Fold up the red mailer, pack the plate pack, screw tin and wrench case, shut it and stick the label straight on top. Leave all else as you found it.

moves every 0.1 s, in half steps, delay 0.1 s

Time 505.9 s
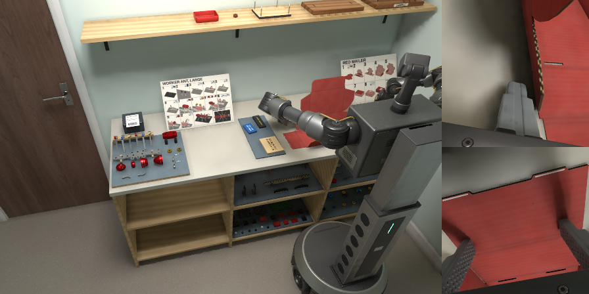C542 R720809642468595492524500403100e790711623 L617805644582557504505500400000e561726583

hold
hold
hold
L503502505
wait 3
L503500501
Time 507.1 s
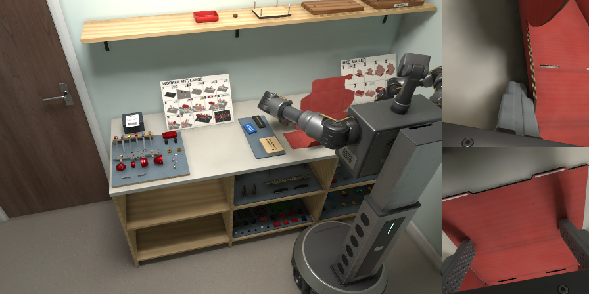C542 R720809642468595492524500403100e790711623 L619804643582557504505500400000e560725582

L512498475500496500500
L513498477498496501500e475496480
L513498479498496501500
L517498477499494498500
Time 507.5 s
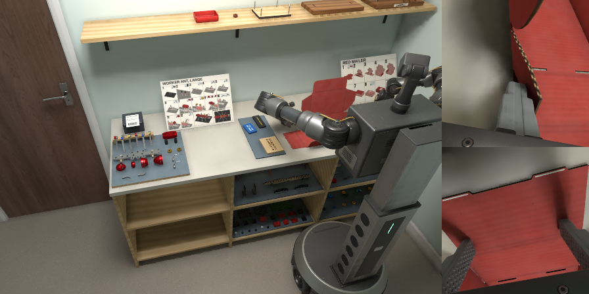C542 R720809642468595492524500403100e790711623 L622803637581558506508500400000e554722578

L518496479499492498500
L518496483500490500500
L521496484500488500500
L523496487498484501500
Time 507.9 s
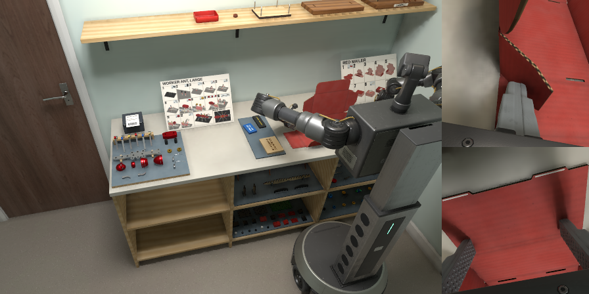C542 R720809642468595492524500403100e790711623 L625802632581557512514500401000e551722575

L523496492498482501500
L524496498500480500500
L527498499499478498500
L529498502499478498500
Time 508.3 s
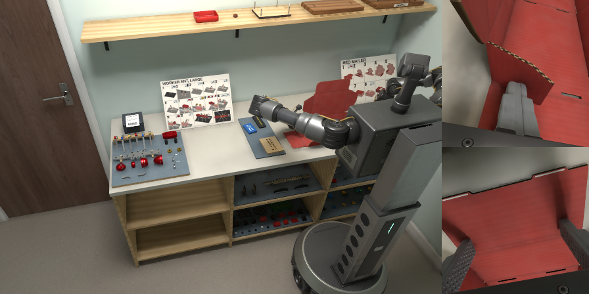C542 R720809642468595492524500403100e790711623 L630801630579557523528500404000e547722571

L529500507500476500500
L530500513500476500500
L529500516500476500500
L530500518498476501500
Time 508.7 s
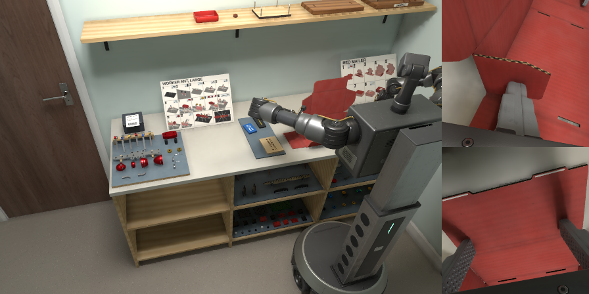C542 R720809642468595492524500403100e789711623 L636800631574557536544500410000e547724570

L528500519497476499500
R500526500500502500500 L525500520500478500500
L520502519500480500500
L516502516500486500500
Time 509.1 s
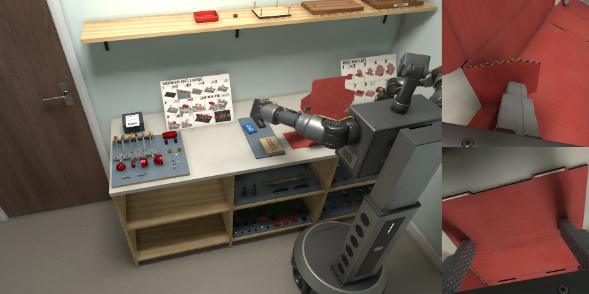C542 R720809642468595492524500403100e789711623 L641799634566558548559500419000e549727572

L511504512500490500500
hold
L503504505
hold
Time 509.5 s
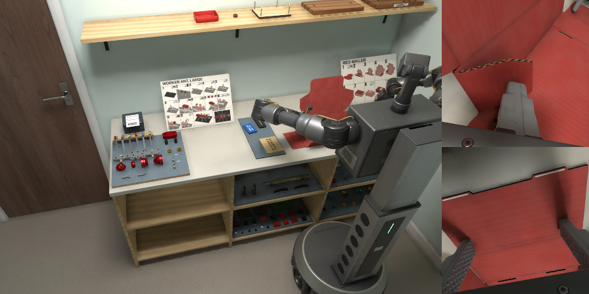C542 R720809642468595492524500403100e789711623 L643800636563557552564500423000e551729573

hold
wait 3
L497502499500504500500
L493502495500510500500
L485502490497518499500
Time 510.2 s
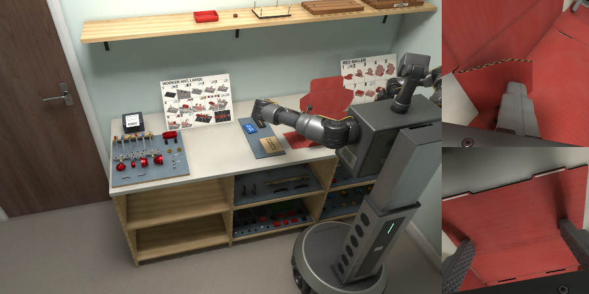C542 R720809642468595492524500403100e789711623 L643799636564557551563500422000e551729573

L479502487497522499500
L472504486500526500500
L466506484500530500500
L464504484496526502500
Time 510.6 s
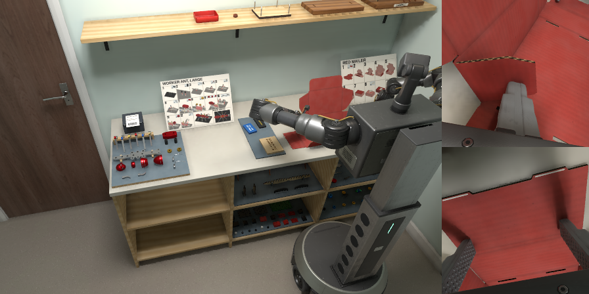C542 R720809642468595492524500403100e789711623 L638800632572557539548500412000e547726570

L463498482496520505500
L468494479496510505500
L470488478495504507500
L475484471492496511500e481460483
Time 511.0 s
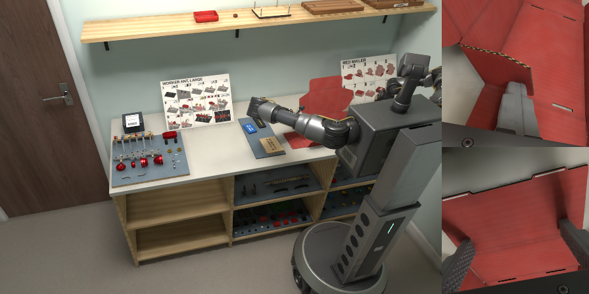C542 R720809642468595492524500403100e789711623 L631799628575559530537499407000e544722568

L477478467491488512500
L483478461491478512500
L487478459492474514500
L492480456493472516500
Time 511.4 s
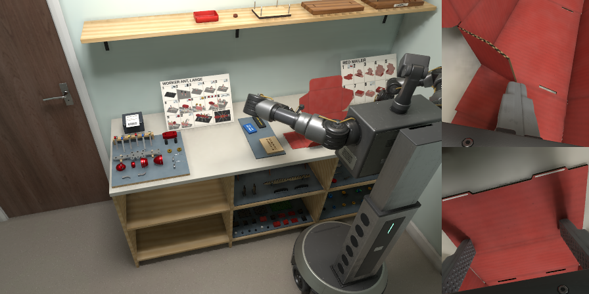C542 R720809642468595492524500403100e790711623 L625794619566568533547497412000e538713561

L497480458494472515500
L501482456494470515500
L502486453496470514500
L505490451499470514500e518470524
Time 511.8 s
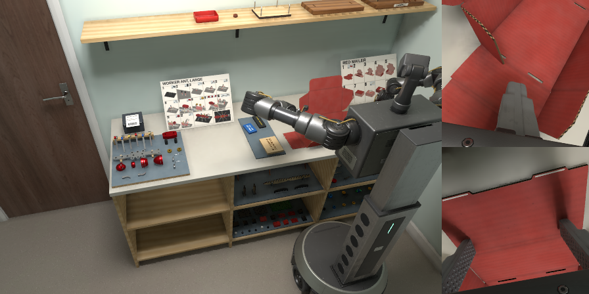C542 R720809642468595492524500403100e790711623 L625790610552574542563500422000e537708560

L506492453499472514500
L507500462499478510500
R502528499 L514510472499484507500e551474554
L511512478498486505500e587428580
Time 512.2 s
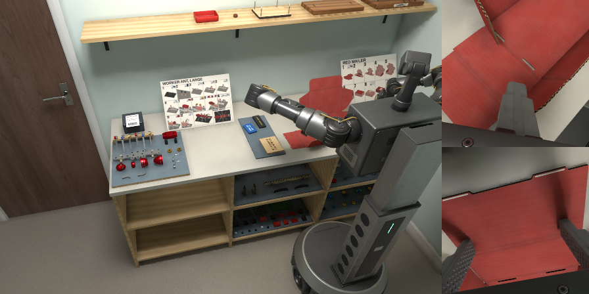C542 R720809642468595492524500403100e789710623 L626788600536578550577506436000e542703566

L503510489499488507500e596412575
R502526499 L497504499500492504500e563442543
hold
hold
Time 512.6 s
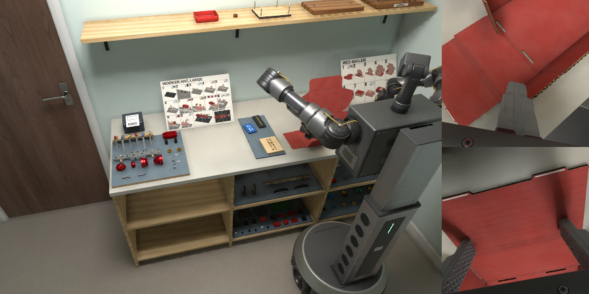C542 R720809642468594492524500403100e789711623 L627789596529580553581509443000e557691578

hold
hold
L503502505
hold
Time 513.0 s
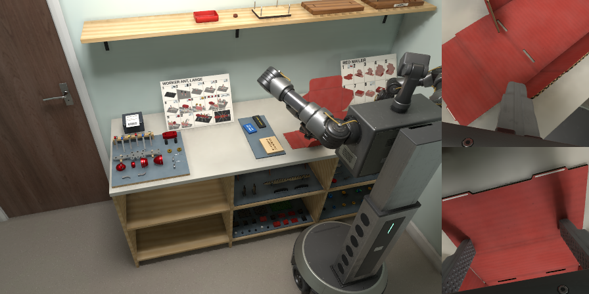C542 R720809642468595492524500403100e789711623 L627789596529579553582508443000e558690579

L499502503
L501502497497502495500
L501502493495502491500e470514475
L500502491494502489500
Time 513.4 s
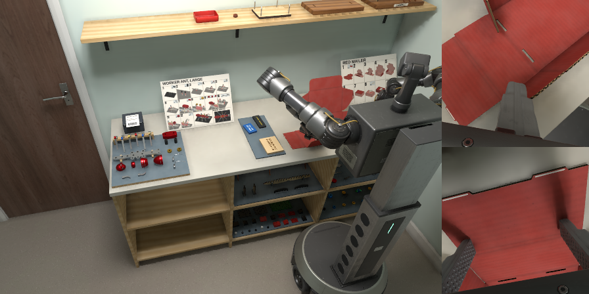C542 R720809642468594492524500403100e789711623 L627789595530579553581507442000e556691577

L502502492494504489500
L504500491494504489500
L501502490495504491500
L501502490495502491500e471514473
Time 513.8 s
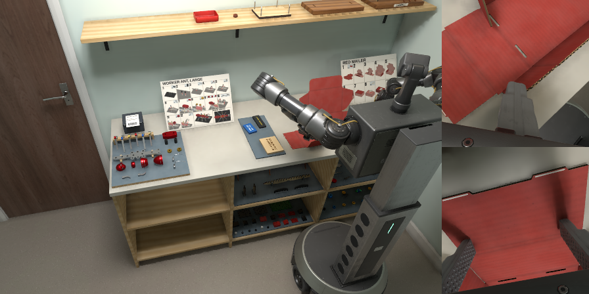C542 R720809642468595492524500403100e790711623 L627789593537579549580499440000e549694572

L501502490496502489500
L503500489496502489500
L503500489494504489500
L503502489494504489500
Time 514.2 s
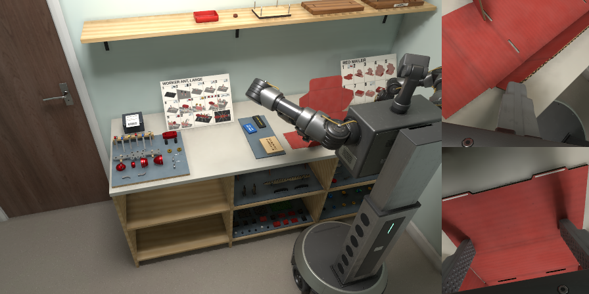C542 R720809642468595492524500403100e790712623 L627789590544577546579492439000e543698565

L501502490494504489500e474524466
L501500490495502491500
L502500492497502490500e475522468
L503500494497502490500
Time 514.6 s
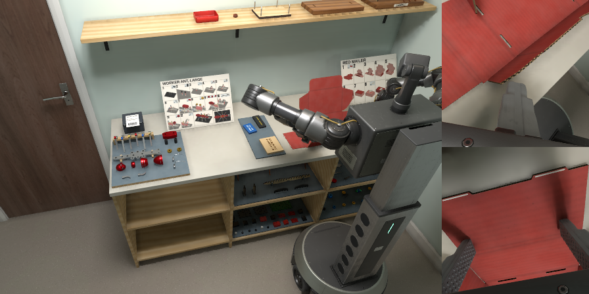C542 R720809642468595492524500403100e790711623 L627789587550575542577484438000e538701559

L499500498497502495500
hold
hold
L503508505e499516498
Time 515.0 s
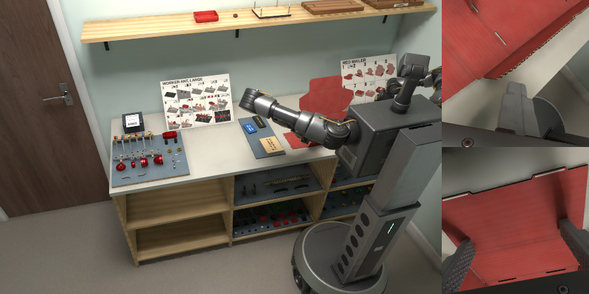C542 R720809642468595492524500403100e790711623 L627789585554574541575480437000e535703555

L507518508
Re498514501 L511528508e499544503
L515532510e496554502
L516542509e499568498
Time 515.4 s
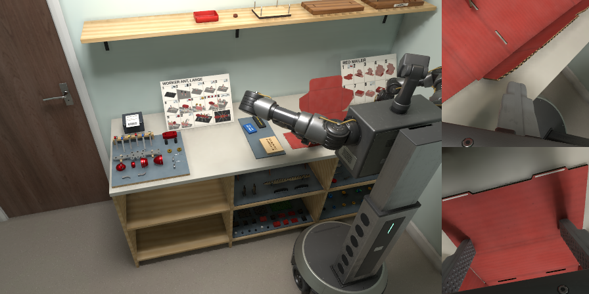C542 R720809642468595492524500403100e790711623 L629793586554574540575479437000e535712556

L515548510e504568498
L515546510e503564496
L513540511499500498500e503556494
L509530513e504542495
